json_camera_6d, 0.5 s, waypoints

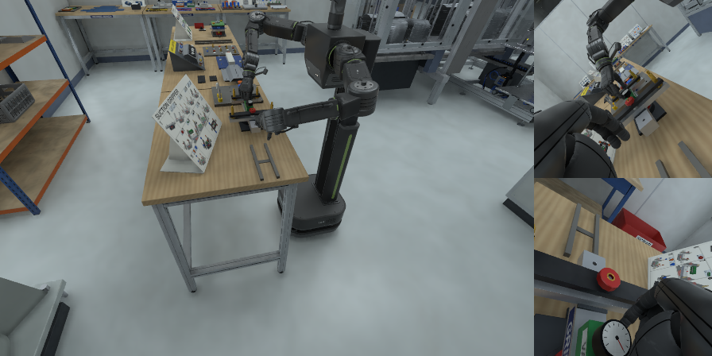R -94 -395 1294, 1 74 67, -29 64 -71, 19, tips 12 18 105, 12 61 105, 5 37 58, -8 34 53, -18 33 48. L -1 -184 981, -9 47 88, 22 87 -44, 52, tips 13 -7 105, 20 -71 106, 6 -72 105, -9 -34 55, -18 -33 50. Base. Camera 1595, 2 -74 -67
{"right": {"position": [-0.094, -0.395, 1.294], "rotation": [0.958, 0.187, -0.219, -0.288, 0.642, -0.711], "gripper": 0.019, "thumb": [0.012, 0.018, 0.105], "index": [0.012, 0.061, 0.105], "middle": [0.005, 0.037, 0.058], "ring": [-0.008, 0.034, 0.053], "little": [-0.018, 0.033, 0.048]}, "left": {"position": [-0.001, -0.184, 0.981], "rotation": [0.971, -0.150, 0.185, 0.218, 0.870, -0.442], "gripper": 0.052, "thumb": [0.013, -0.007, 0.105], "index": [0.020, -0.071, 0.106], "middle": [0.006, -0.072, 0.105], "ring": [-0.009, -0.034, 0.055], "little": [-0.018, -0.033, 0.050]}, "base": [0.000, 0.000, 0.000]}

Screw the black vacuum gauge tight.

{"right": {"position": [-0.093, -0.395, 1.293], "rotation": [0.957, 0.188, -0.219, -0.288, 0.643, -0.709], "gripper": 0.022, "thumb": [-0.002, 0.017, 0.105], "index": [0.027, 0.061, 0.105], "middle": [0.005, 0.037, 0.059], "ring": [-0.008, 0.034, 0.053], "little": [-0.018, 0.033, 0.048]}, "left": {"position": [0.000, -0.184, 0.980], "rotation": [0.971, -0.150, 0.185, 0.219, 0.870, -0.442], "gripper": 0.052, "thumb": [0.013, -0.007, 0.105], "index": [0.020, -0.072, 0.106], "middle": [0.006, -0.072, 0.105], "ring": [-0.009, -0.034, 0.056], "little": [-0.017, -0.033, 0.050]}, "base": [0.000, 0.000, 0.000]}
